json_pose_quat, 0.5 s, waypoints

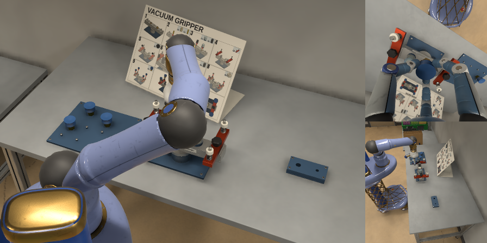R 304 -297 215, 0 1 -100, 53 85 1, 30, tips 0 -23 146, 20 11 146, -19 11 146. Base. Camera -682 -165 1145, 72 -10 -68, -13 -99 1
{"arm": {"position": [0.304, -0.297, 0.215], "rotation": [0.001, 0.276, 0.961, 0.004], "gripper": 0.030, "thumb": [0.000, -0.023, 0.146], "index": [0.020, 0.011, 0.146], "middle": [-0.019, 0.011, 0.146]}, "base": [0.000, 0.000, 0.000]}

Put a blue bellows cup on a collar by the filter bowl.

{"arm": {"position": [0.252, -0.376, 0.206], "rotation": [-0.002, 0.277, 0.961, -0.001], "gripper": 0.016, "thumb": [0.000, -0.011, 0.141], "index": [0.004, 0.001, 0.138], "middle": [-0.005, 0.003, 0.139]}, "base": [0.000, 0.000, 0.001]}
